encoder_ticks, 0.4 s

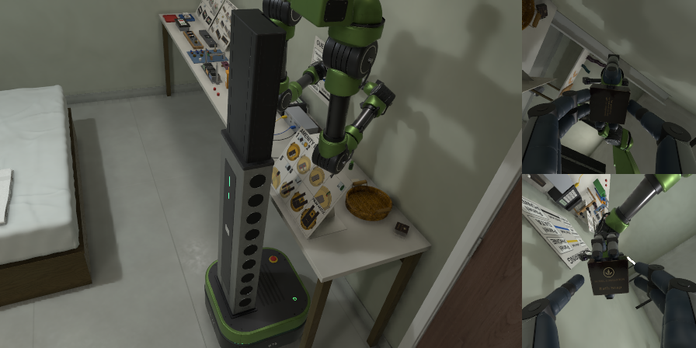R joints -27 -1 118 34 -56 -101, 443 167 482, -7 100 -5, -87 -3 49, 70, tips 0 -44 145, 12 43 147, -12 43 147. L joints 31 -2 100 124 -91 137, 444 191 480, 4 -100 -1, 49 1 87, 47, tips 0 32 145, 12 -32 147, -12 -32 147. Torso joints 843. Base. Camera -612 -1136 1208, 35 70 -62, 92 -38 8
1738,2036,3386,2439,1416,897,70,0,-44,145,12,43,147,-12,43,147,2401,2031,3183,3463,1014,3602,47,0,32,145,12,-32,147,-12,-32,147,843,0,0,2048

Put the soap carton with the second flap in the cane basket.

1738,2036,3387,2440,1416,897,55,0,-36,145,12,35,147,-12,35,147,2401,2030,3183,3463,1014,3602,33,0,19,142,12,-21,145,-12,-21,145,843,0,0,2048
